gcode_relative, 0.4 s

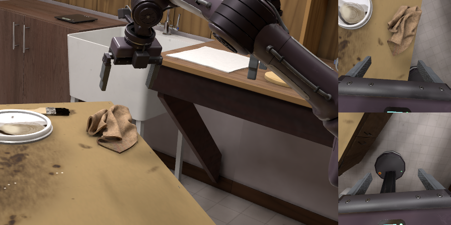R 359 -110 1165, 0 0 -100, 0 -100 0, 110. L 634 63 1110, 26 -22 -94, -65 -76 0, 110. Camera 105 1173 1492, 33 -88 -34, -92 -38 11

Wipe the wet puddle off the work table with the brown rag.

T1 G91 G1 X-0.2 Y0.6 Z0.1
T2 G91 G1 X-28.4 Y23.6 Z9.1 A0.7 B1.0 C0.2 S110.0
